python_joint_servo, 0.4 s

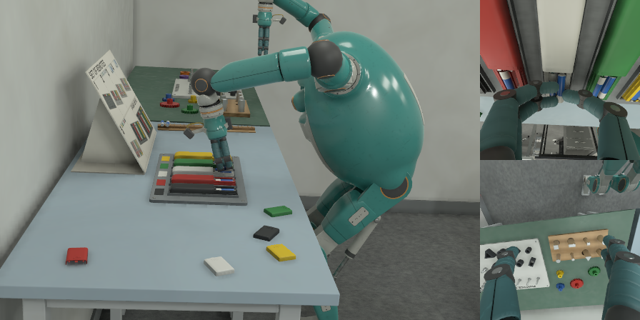R joints -40 94 104 121 -60 115 126, 283 -421 230, 0 0 -100, 0 100 0, 126, tips 0 -75 146, 12 74 147, -12 74 147. L joints 106 109 -91 100 -72 88 -73, 382 502 28, -27 -2 -96, 8 -100 -1, 4, tips 0 12 130, 12 -9 131, -12 -10 131. Torso joints 358. Base. Camera 347 2093 537, 0 -96 -29, -100 -2 6
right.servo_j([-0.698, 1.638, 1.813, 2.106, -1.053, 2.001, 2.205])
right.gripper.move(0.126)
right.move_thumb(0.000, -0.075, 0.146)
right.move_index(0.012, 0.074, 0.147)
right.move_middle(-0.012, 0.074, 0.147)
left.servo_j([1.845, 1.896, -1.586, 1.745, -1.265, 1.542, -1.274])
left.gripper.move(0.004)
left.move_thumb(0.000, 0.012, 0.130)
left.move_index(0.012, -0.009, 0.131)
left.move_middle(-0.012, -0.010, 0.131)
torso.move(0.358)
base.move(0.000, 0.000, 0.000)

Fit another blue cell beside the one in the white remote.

left.gripper.move(0.002)
left.move_thumb(0.000, 0.013, 0.130)
left.move_index(0.012, -0.008, 0.131)
left.move_middle(-0.012, -0.009, 0.131)
